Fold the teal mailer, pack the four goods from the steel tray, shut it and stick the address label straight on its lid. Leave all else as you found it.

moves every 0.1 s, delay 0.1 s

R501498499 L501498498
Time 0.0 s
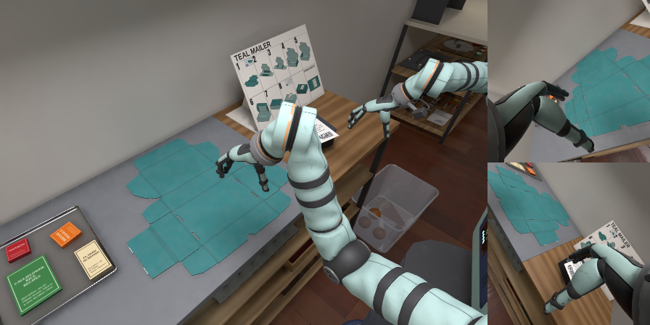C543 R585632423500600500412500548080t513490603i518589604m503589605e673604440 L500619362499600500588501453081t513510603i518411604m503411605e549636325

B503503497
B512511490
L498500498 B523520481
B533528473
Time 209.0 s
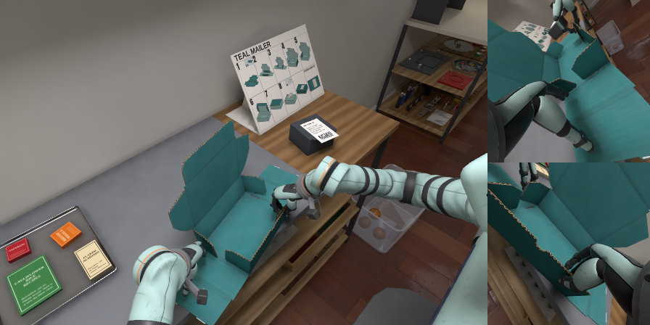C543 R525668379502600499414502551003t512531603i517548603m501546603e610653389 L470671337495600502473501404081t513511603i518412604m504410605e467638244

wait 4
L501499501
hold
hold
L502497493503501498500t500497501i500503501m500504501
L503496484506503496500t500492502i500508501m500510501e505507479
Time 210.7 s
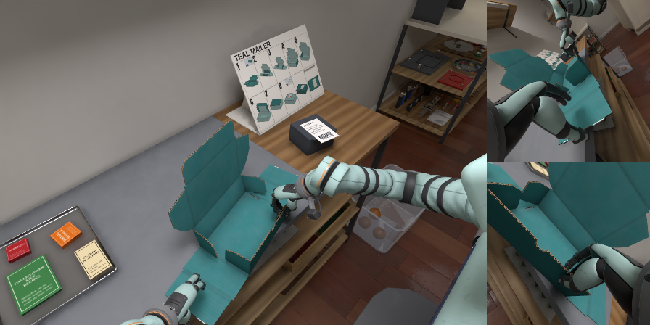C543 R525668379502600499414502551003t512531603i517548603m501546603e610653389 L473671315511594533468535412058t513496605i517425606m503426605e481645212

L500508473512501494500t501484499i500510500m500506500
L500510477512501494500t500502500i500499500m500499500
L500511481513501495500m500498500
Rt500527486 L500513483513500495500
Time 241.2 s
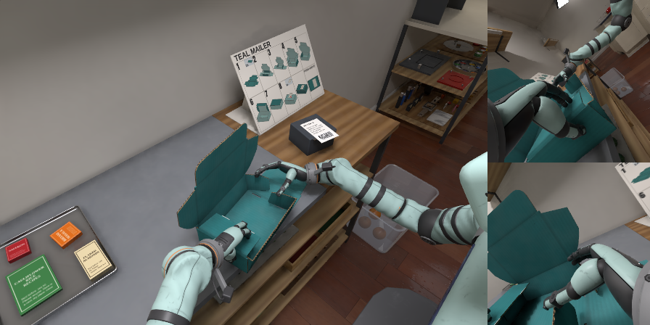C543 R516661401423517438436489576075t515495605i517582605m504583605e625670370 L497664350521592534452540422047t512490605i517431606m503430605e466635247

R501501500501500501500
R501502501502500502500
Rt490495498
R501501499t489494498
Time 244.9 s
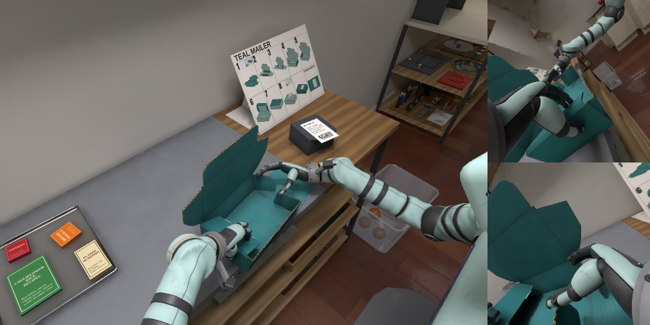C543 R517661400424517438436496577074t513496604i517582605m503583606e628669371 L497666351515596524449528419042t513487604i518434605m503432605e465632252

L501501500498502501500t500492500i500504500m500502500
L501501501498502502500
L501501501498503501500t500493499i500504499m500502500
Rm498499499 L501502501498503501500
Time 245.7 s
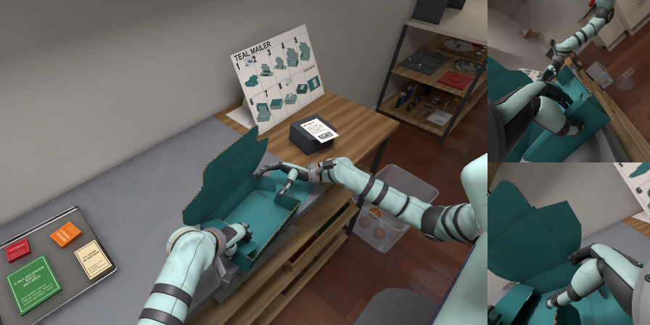C543 R517661400424518438436496577074t513496604i517582605m503583605e628669371 L496667351513598517442522421038t514485604i518436605m503434605e464630256

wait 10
Lt497494500
hold
Rm498500501
Lt497494499i500501501
Lt497495499
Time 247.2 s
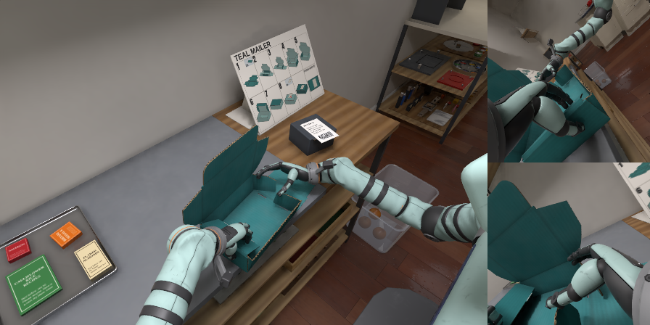C543 R517661400424518438436496577074t513496604i517582605m503583606e628669371 L497667351512598516442521421038t513485605i518436605m503434605e464630257

Lt498497499i500500501
hold
Lm501500500
Rm498500499 Lt499497500
Lt499495500i500502500
Lt499493500m500501500
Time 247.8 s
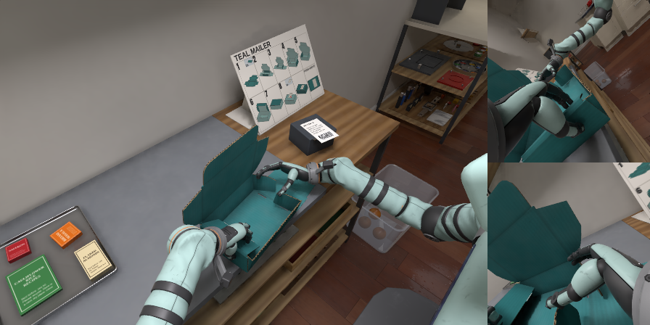C543 R517661400424518438436496577074t513496604i517582605m503583605e628669371 L497667351513598517442521421039t512486604i517435606m504434605e464630257

Lt499493499i500503500
Lt499494499
Lt499495499i500502500
Lt499496500i500501500
hold
Rm498499500
hold
Lt500496499
hold
Lm499500500
Lt500495500i501502500
Rm499500501 Lt500493500i501503500m500501500
hold
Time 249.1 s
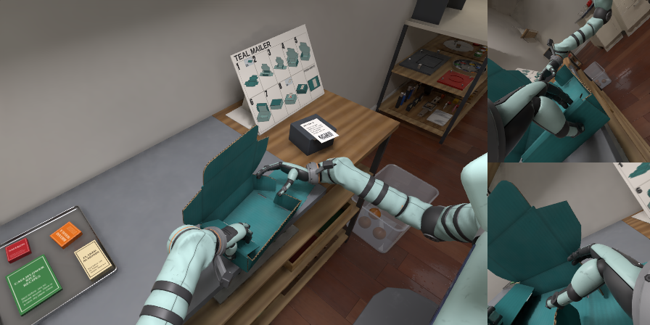C543 R517661400424518438436496577074t513496604i517582605m503583605e628669371 L497667351513598516442521422039t512486604i518435605m503433605e464630257

Lt500493499
Rm498499500 Lt499494499i500502500
Lt499496499i500501500
hold
Lt499497500
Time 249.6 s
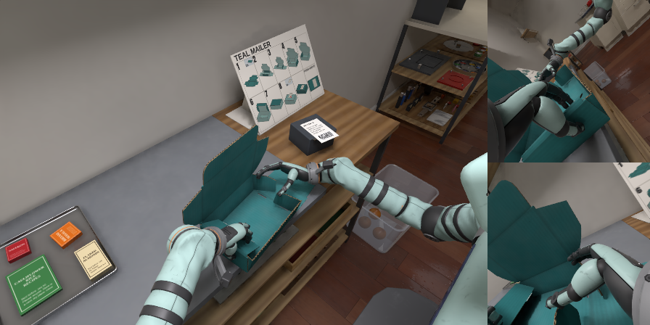C543 R517661400424518438436496577074t513496604i517582605m504583606e628669371 L497667351512598516442521422039t512486604i518435605m504434605e464630257

R502500499 Lt500494500i500502500
R504499497 Lt500493500i500503500
R506498496500501500500 Lt500493499
R507497496m498499500 Lt500494499i500502500
R508497496500501501500 Lt500496499i500501500
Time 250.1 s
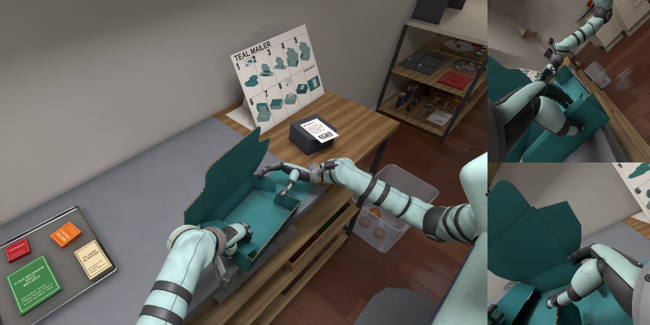C543 R519661399423518439437496578074t513496604i517582605m503583605e630669371 L496667351513598516442521422038t513486605i518435605m504434605e464630257

R508497496500501501500
R506497497500501501500m501500500
R503498498 Lt500493500i500502500
Li500503500
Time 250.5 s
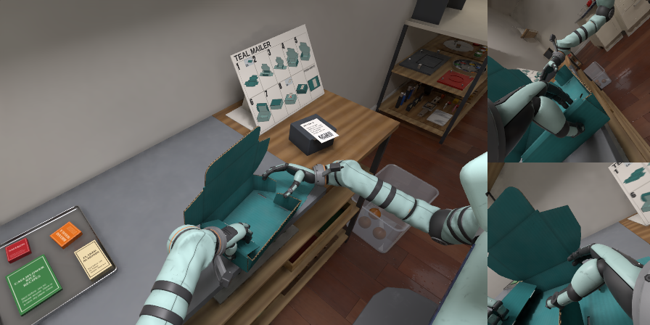C543 R521660398422517440438495579074t513496604i517582605m502583605e633670369 L497667351512598516442521422039t513486604i518435605m504434605e464630257

Rm501500500 Lt500492499
Lt500494499
Lt500495499i500502500
Lt500496500i500501500
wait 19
R501499500501500500500
R501500500502500501500
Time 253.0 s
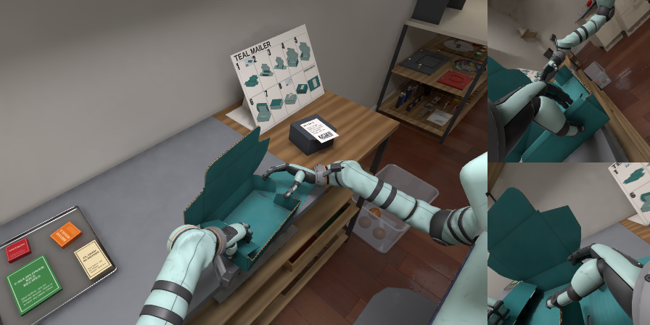C543 R521660398422517440438495578074t513496604i517582605m503583605e633670369 L497667351512598516442521422039t513486605i518435605m504434605e464630257

R500500500502500502500
R499499501502500502500
R498499501502500501500
R498500501502500501500
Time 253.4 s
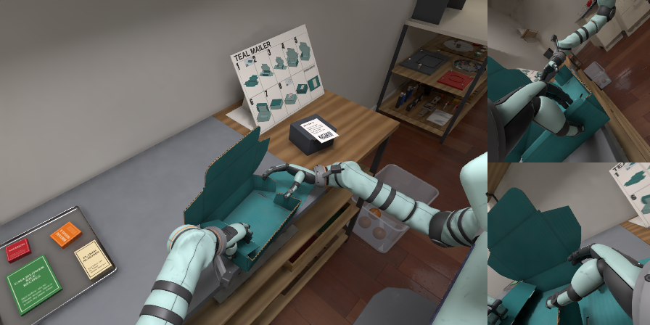C543 R521661398422517440438491578074t513496604i517582605m503583605e631671368 L497667351512598516442521422039t513486605i518435605m504434605e464630257

R498500502502500502500
R498500502502500502500
R497500502502500502500
R496500502t498501500
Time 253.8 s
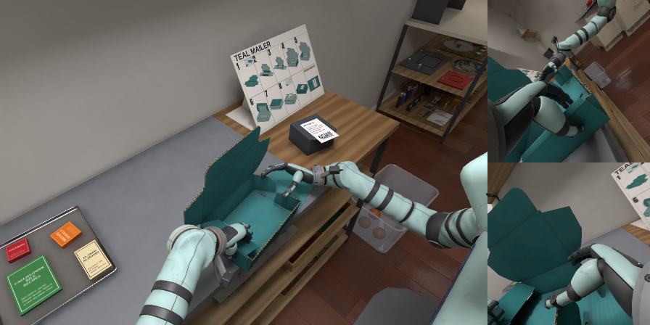C543 R520661399421517441438487578075t515495604i517582605m503583605e629671367 L497667351512598516442521422039t513486605i518435605m504434605e464630257

R498500501501501501500t497501500 Lt500496499
Rt496501500
R501499499501500500500t495500500
Lt500495500i500502500
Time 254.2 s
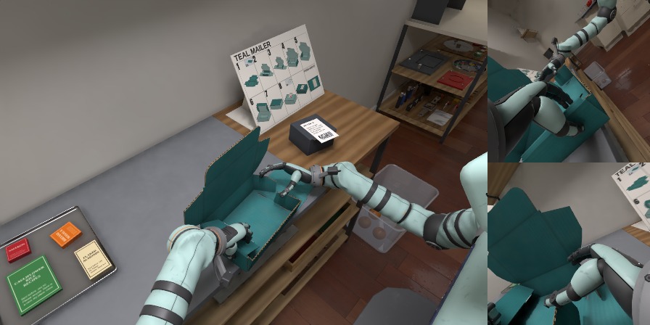C543 R519661399421517441439486578074t515496604i517582605m503583605e629672367 L497667351512598516441521422039t513486604i518435605m504434605e464630257

R500500500t494500500 Lt500493500i500503500
L501501500
Rt494500500
Rt494500500 Lt500495499i500502500
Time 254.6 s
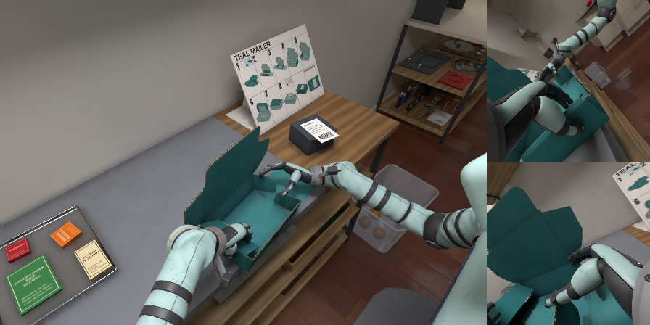C543 R519661399421517441439486578074t514496605i517582605m503583605e628672367 L496667351512598516441521422038t513485605i518435605m504434605e464630257

Rt494499499 Lt500497499i500501500
Rt494500499 Lm499500500
Rt494500499 Lt500498500
Rt493499499 Lt500496500
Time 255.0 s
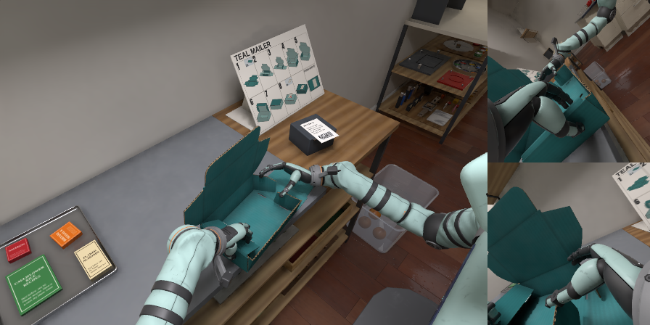C543 R519661399421517441439486578073t514497605i517582605m503583605e628672367 L497668351512598516441521422039t513486605i518435605m503434605e464630257

Lt500493500i500503500m500501500
Rt493498499 Lt500493499
Lt500494499
Rt493498499 Lt500495499i500502500
Lt500497500
Rt493498499 Li500501500
hold
Rt492498498
hold
Rt492497498
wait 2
Rt492496498
hold
Rt492495498
hold
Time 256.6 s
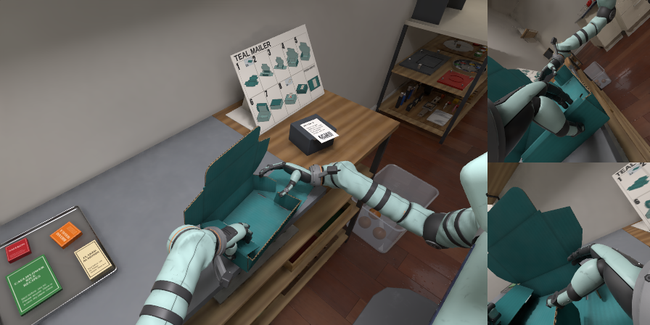C543 R519661399421517441439486578074t513495605i517582605m503583605e628671368 L497668351512598516441521422039t513486605i518435605m503434605e464630257

hold
Rt492495498
Rt492495498
hold
Rt492495498
hold
Rt492495498
hold
Rt492495498
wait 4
R502501499502500501500
R502501499502500502500
R502501499502500502500t491495498
R502501499503500502500
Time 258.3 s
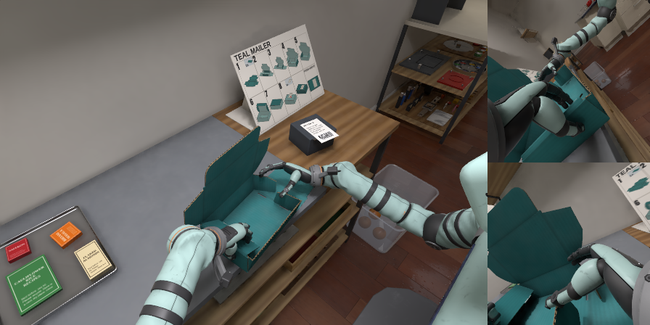C543 R519661399421517442439484578074t514495605i517582605m503583605e628672367 L496668351512598516441521422039t513486605i518435605m503434605e464630257

R502502499503500502500
R501502499503500502500t490496497
R501501499503500502500t489496497
R501501500503500502500t488496497 Lt499497500m501500500
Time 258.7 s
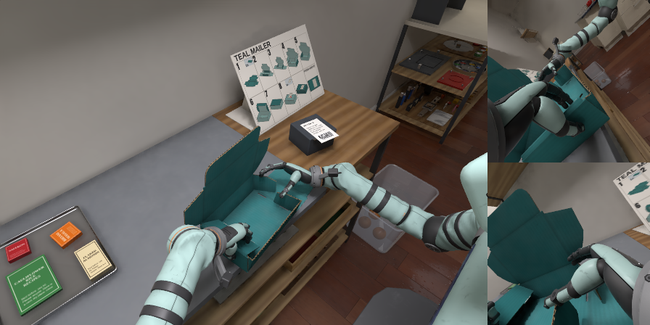C543 R519661399420517442440480578074t515496605i517582605m503583605e627673365 L497668351512598516441521422039t513486605i518435605m503434605e464630257

R500502501503500502500t487495497
R499502501503500502500 Lt499497499
R499502501503499502500t486496497
R498500501503500503500 Lt501499500m499500500
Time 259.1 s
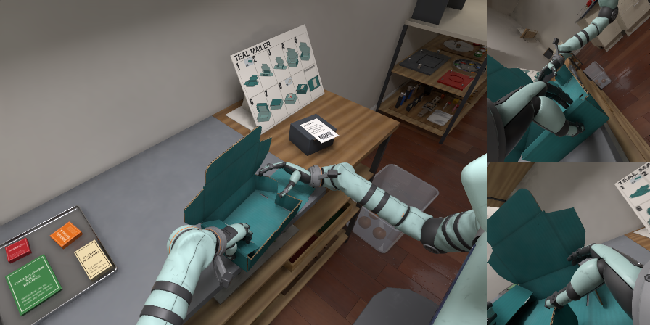C543 R518661400420517443440477577076t508494604i517582605m504583605e626673365 L497668351512598516441520422038t511485604i518435605m504433605e464630257

R499499500t495497498
Rt495498499 Lt501498500
Rt497498499
Rt498499500 Li500502500m500501500
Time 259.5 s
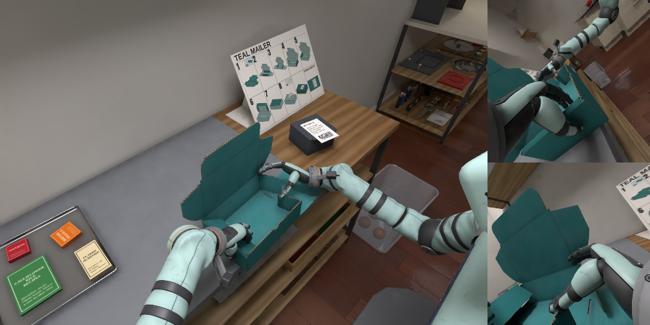C543 R518661400419517443441474577076t507493603i517582605m504583605e625674364 L497668352512598516441520422038t512485604i518435605m503433605e464630257

Rt499499500 Lt501494499i500504499m500502499
Rt500499500 L501500500499501500500t501493499i500505499
R501500500t501500500 L501501500499502501500m500502500
R501501500t502501500 L501501500499503502500t501493499m500502500
R501501499t502501500 L500501500499503501500t501492499i499505500m500502500
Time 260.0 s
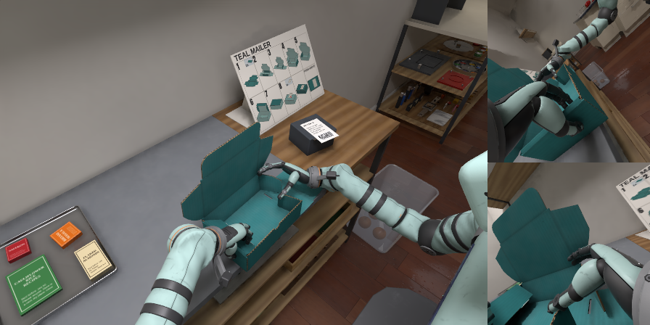C543 R518661400419517443441474576076t509494604i517582605m504583605e625674364 L497668352512598515440519423034t512483604i518437605m503435605e465630258

R501501499t502501500 L500501500499502501500t501491499i499506500m500502500
R500501500 L501502500499502501500t501491499i500507500m500503500
R500501500 L501502500499503501500t501490498i500508499m500504500
L501502500499502501500t501489498m500504500
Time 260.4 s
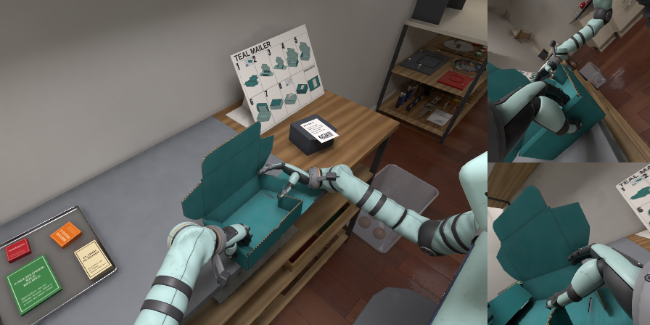C543 R518662400419517443441474576074t513496604i517582605m504583605e624674363 L496669351511599513436517425028t513479604i517440605m503438605e465630259

R501501499t499499500 L501501500499501501500i500508498
R501501500 Lt500493499i500505499m500501500
R501501500 Lt500497500i500503500
R500501500t497498500 Lt500498500i500501500m500499500
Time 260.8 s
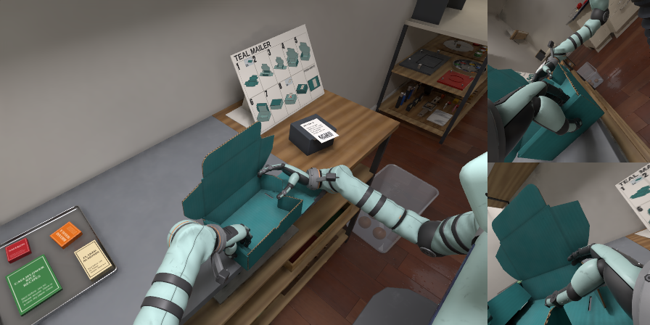C543 R518663400419517443441474577073t515497605i517582605m504582606e624674363 L496669351510599511435515426025t513478604i517441605m503440605e465629260

Rt496498499 Lt500499500
R501501500t495497499 Lt500499500i500501500
Rm499502499 Lt499500500i500501500
R500501499t494496499 Lm500499500
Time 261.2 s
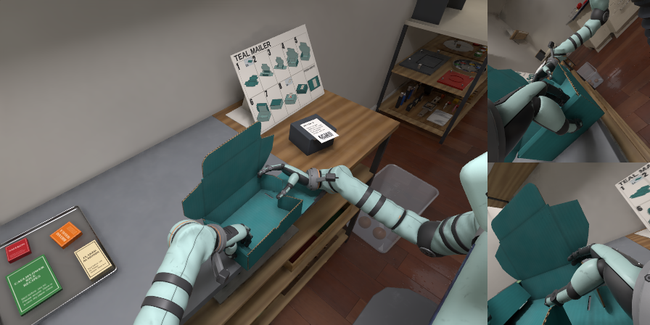C543 R518663400419516443441474577072t516497605i517582605m504582606e624674363 L496669352510599511435515426028t513480604i517440606m503439605e465629260

R500501499 Lt500496499i500503499m500501500
Rt493496499 L501501500499500501500t501487497i500509498m500504499
R501502500t492496498 L500502500498500502500t502477493i500515496m500507498
Rt491496498m499502500 L500502499t502476492i500516496m500507498
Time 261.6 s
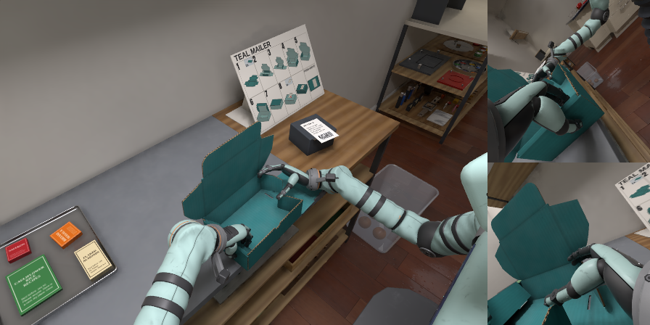C543 R518664400419517443441474577073t516496605i517582605m504582605e624674363 L496670352509599511435514425025t513478604i517441605m503440605e465629260

R500501500 L500502499499500501500t502475491i500517495m500508498
Rt490494497 L500503499498500502500t502477492
Rt489494497m499503500 L500504499t502480493i499515495m501507498
Lt501483495i499513497m501506499
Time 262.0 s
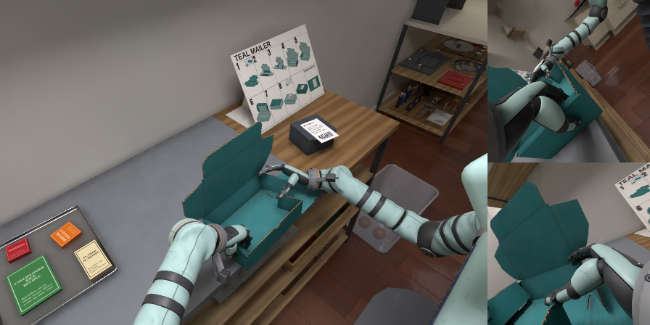C543 R518664400419516443441475577071t516498605i517582605m504582605e624674363 L496670351507599509435511425021t513476604i518442605m503441604e464628261

Rt489492497 Lt501487496i499511497m500504499
R501502500501499500500t488491497 Lt501489497i500509498m500504499
R501501500m499504500 Lt501491498i500508498
Rt487490496 Lt500492498i500508498m500504499
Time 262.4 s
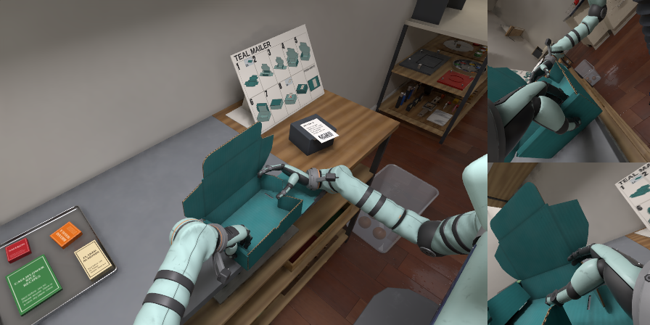C543 R518663400420517443441475576072t515498605i517582605m503582605e624674364 L496670351507599509435511425022t512476604i518441605m503440605e464628261

hold
L500503499t500494499i500506499m500502500
R500501499t487490495 L500501499t500499500i500501500m500501500
Rt487489495 L500500499t500501500i500499500m500499500
R501501499m500505499 L500499499
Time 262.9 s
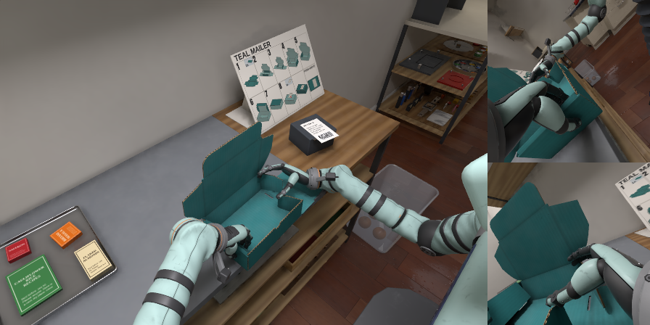C543 R518663401419517443441475577072t513498605i517582605m503582606e624674364 L496670351507599508435511425025t512477604i518440605m503440605e464628261

R501501499 Lt500499500i500501500
R501500499t487488495 L500499499t500499500m500501500
hold
Rm501506499 Lm500502500
Li500503500
Rt489496497i500493500m501491499
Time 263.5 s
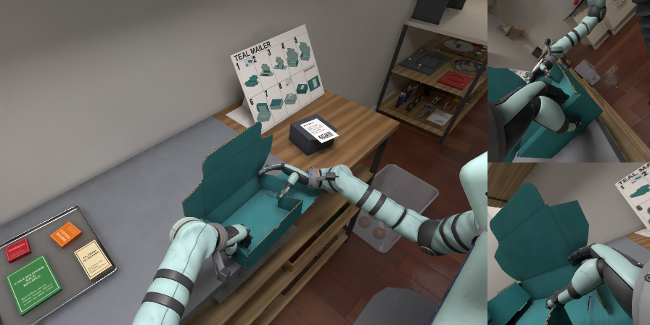C543 R518663401419517443441475577074t512496605i517582605m503582606e624674364 L496670351507599508435511425026t512478604i518439605m503439605e464628261

Ri500491500m501486499 Lt500498499
Ri500492500m501488499 Li500503499m500502499
Ri500494500m500493500 Lm501503499
Rm500498500 Li500504499
